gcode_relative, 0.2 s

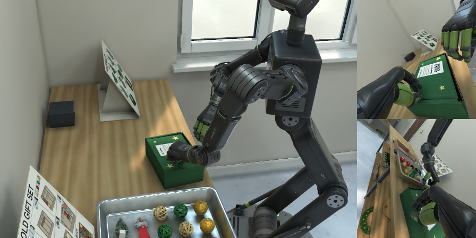R 315 168 911, 20 21 -96, 21 95 25, 6, tips 15 36 125, 21 57 125, 4 57 125, -13 58 122, -27 60 109. L 405 312 901, 23 -33 -92, -76 53 -38, 4, tips 15 -37 124, 23 -56 125, 6 -56 125, -10 -40 66, -22 -39 60. Base. Camera 234 1507 1791, 12 -85 -51, -99 -16 2

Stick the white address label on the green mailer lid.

T1 G91 G1 X12.7 Y8.9 Z7.3 A-0.8 B1.6 C1.3 S6.3
T2 G91 G1 X-0.2 Y1.0 Z-2.6 A0.0 B0.0 C0.0 S4.1
